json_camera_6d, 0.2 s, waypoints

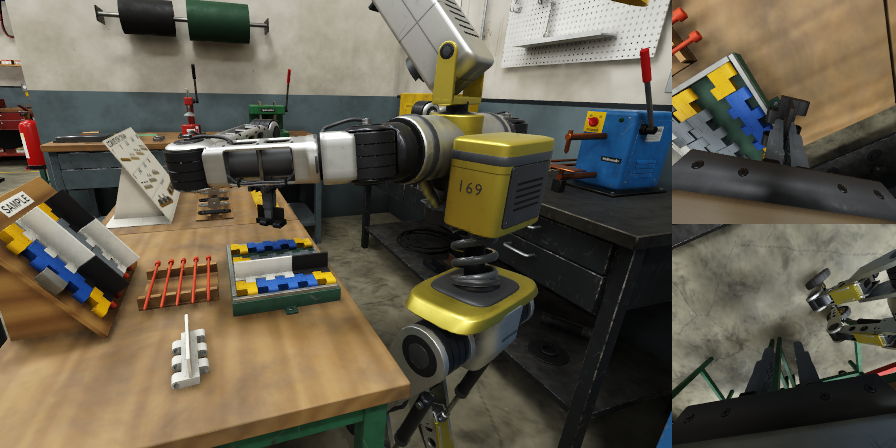R 247 -119 1110, -2 94 34, 23 34 -91, 28. L -173 -29 970, 0 92 39, 38 -36 85, 4. Base. Camera 412, 2 -94 -34
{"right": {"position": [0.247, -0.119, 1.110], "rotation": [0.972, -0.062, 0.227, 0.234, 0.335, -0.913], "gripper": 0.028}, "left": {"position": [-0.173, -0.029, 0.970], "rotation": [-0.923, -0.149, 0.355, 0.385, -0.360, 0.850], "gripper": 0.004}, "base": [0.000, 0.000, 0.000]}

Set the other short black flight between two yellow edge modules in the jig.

{"right": {"position": [0.247, -0.119, 1.110], "rotation": [0.972, -0.062, 0.226, 0.234, 0.336, -0.912], "gripper": 0.028}, "left": {"position": [-0.180, -0.024, 0.947], "rotation": [-0.970, -0.101, 0.221, 0.243, -0.390, 0.888], "gripper": 0.000}, "base": [0.000, 0.000, 0.000]}
